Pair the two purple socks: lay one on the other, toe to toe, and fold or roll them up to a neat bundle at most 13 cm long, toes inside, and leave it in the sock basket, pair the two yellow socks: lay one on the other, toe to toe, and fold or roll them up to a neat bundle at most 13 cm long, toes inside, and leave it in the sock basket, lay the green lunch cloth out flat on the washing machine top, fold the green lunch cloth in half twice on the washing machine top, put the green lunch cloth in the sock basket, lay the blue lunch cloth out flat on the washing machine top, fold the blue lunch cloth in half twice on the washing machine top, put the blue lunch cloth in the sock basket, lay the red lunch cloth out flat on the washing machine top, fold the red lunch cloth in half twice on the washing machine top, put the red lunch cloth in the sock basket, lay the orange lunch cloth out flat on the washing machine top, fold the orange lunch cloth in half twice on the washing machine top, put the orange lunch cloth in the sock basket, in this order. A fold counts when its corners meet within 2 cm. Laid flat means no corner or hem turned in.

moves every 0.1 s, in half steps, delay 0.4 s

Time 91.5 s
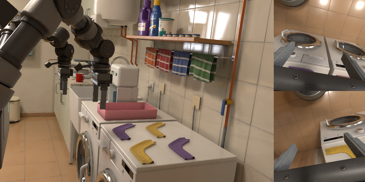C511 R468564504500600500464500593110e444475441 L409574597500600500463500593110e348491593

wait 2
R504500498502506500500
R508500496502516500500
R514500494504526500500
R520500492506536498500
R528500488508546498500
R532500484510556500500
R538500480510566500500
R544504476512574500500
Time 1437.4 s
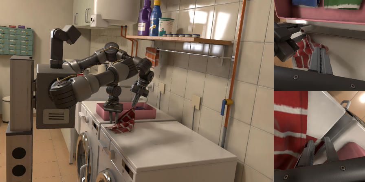C511 R475631660506599511405502530019e491537599 L503602670468594488592534519002e463520684

hold
hold
hold
R502500500500500508500
R502500500500500516500
R502500500502500522500
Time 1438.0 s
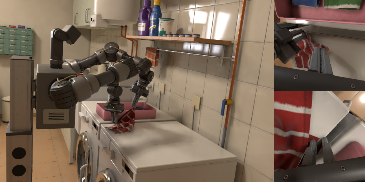C511 R476631660506599511405502530014e491537599 L503602670468594488592534519002e463520684

R502500498502500520500
R502500496500500512500
R500502494
R498502488e504494492
R498502482
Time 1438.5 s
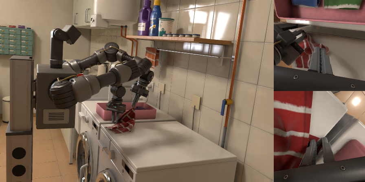C511 R477630659494599512405490530014e496539595 L503602670468594488592534519002e463520684

R500502480
R500502478
R500502476
R500502476
R498502478
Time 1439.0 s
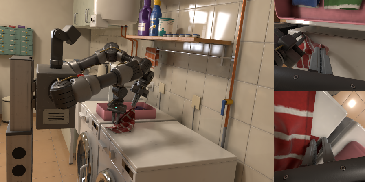C511 R477630657492599512405489530014e497538593 L503602670468594488592534519002e462520684

R496502482
R496502486
R494502490500500502508
R492502494
R492502496500500500514
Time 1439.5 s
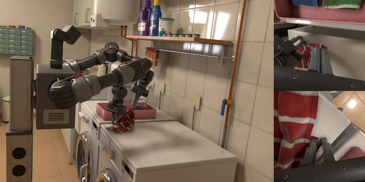C511 R476630651492599512405489530014e500538589 L503602670468594488592534519002e462520684

R492504498
R490504502500500500506
R488502504
R490502504500500502505
R492502502
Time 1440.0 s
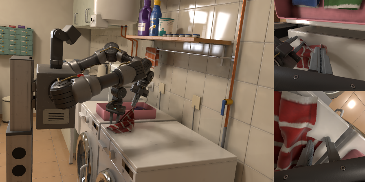C511 R475630650492599512405488530028e501538588 L503603670468594488592534519002e462520684

hold
R496504500
hold
hold
R498502500498500500500
